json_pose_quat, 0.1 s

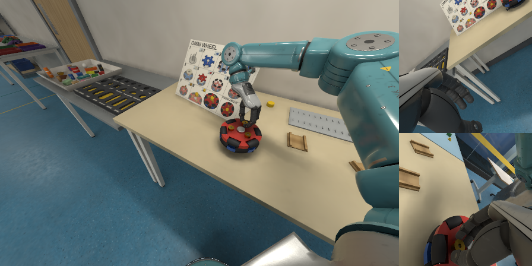R 481 -335 91, -3 0 -100, -100 2 3, 17, tips 15 30 125, 24 62 126, 6 62 126. L 363 361 173, 0 0 -100, -82 58 0, 31, tips 15 -24 125, 24 -70 126, 6 -70 125. Base. Head -23 44. Camera 192 -31 404, 66 -27 -70, -38 -92 0
{"right": {"position": [0.481, -0.335, 0.091], "rotation": [0.013, 0.701, -0.713, -0.012], "gripper": 0.017, "thumb": [0.015, 0.030, 0.125], "index": [0.024, 0.062, 0.126], "middle": [0.006, 0.062, 0.126]}, "left": {"position": [0.363, 0.361, 0.173], "rotation": [0.000, -0.460, 0.888, 0.000], "gripper": 0.031, "thumb": [0.015, -0.024, 0.125], "index": [0.024, -0.070, 0.126], "middle": [0.006, -0.070, 0.125]}, "base": [0.000, 0.000, 0.000], "head": [-0.394, 0.773]}

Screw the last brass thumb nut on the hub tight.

{"right": {"gripper": 0.000, "thumb": [0.016, 0.037, 0.122], "index": [0.023, 0.056, 0.124], "middle": [0.006, 0.058, 0.124]}, "left": {"middle": [0.006, -0.069, 0.125]}, "head": [-0.391, 0.773]}
